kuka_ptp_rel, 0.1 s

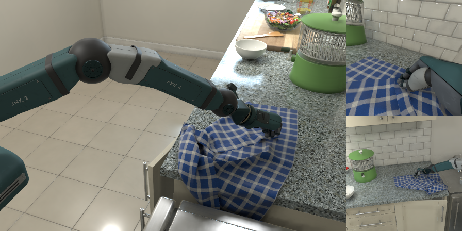R joints 55 61 60 5 41, 551 -654 937, 54 -8 -84, 4 -99 13, 0, tips 14 47 123, 22 49 125, 4 46 125. Torso joints 631. Camera -310 -640 1523, 79 27 -55, 33 -94 1

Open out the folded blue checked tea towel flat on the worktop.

PTP_REL {A1 -0.24, A2 -1.26, A3 1.35, A4 -0.65, A5 -0.48}
